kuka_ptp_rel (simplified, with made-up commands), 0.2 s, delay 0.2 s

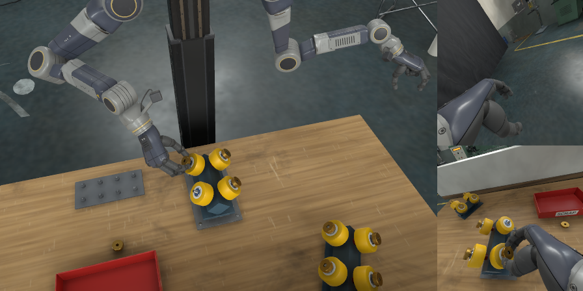R joints 86 52 -109 117 49 -47 69, 423 -131 125, 0 71 -71, 95 -22 -22, 21, tips 16 29 124, 24 66 125, 6 65 125, -10 43 56, -22 42 51. L joints 92 23 -18 85 23 -58 -15, 265 698 81, 19 16 -97, -49 -84 -23, 62, tips 15 -8 124, 24 -85 125, 6 -85 125, -10 -40 67, -21 -39 59. Torso joints 665. Base. Camera 1009 -188 870, -63 16 -76, 26 97 0

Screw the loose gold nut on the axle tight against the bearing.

R: PTP_REL {A1 -7.53, A2 -0.84, A3 6.76, A4 -1.10, A5 0.48, A6 -12.13, A7 12.57}
R: GRIP(6.6)
L: PTP_REL {A1 0.02, A2 -0.02, A3 0.01, A4 0.05, A5 0.02, A6 -0.03, A7 -0.02}
L: GRIP(62.0)
